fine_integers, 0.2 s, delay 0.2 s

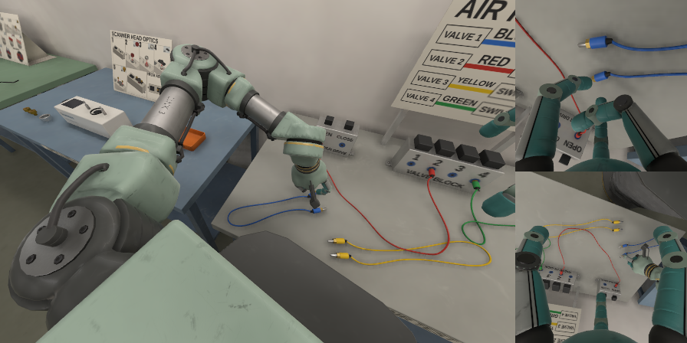R 363 -121 385, 0 0 -100, 0 100 0, 142, tips 0 -82 147, 71 41 147, -71 41 147. L 459 116 56, 31 -14 -94, -86 37 -34, 33, tips 0 -29 102, 20 -11 146, -19 -11 146. Base. Head 36 49. Camera 88 46 536, 52 39 -76, 59 -80 0
36320,-12106,38499,-42,-31385,-17,14210,0,-8184,14667,7074,4076,14673,-7074,4076,14674,45907,11570,5602,-16093,24378,-4316,3310,0,-2867,10235,1977,-1138,14646,-1922,-1104,14638,0,0,0,6368,8602

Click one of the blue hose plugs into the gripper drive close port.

36318,-12115,38500,-41,-31380,-29,14210,0,-8180,14669,7073,4070,14675,-7073,4070,14675,45856,11604,4090,-16097,24385,-4313,3336,0,-2857,10241,1978,-1095,14667,-1984,-1138,14645,-3,0,1,6366,8602
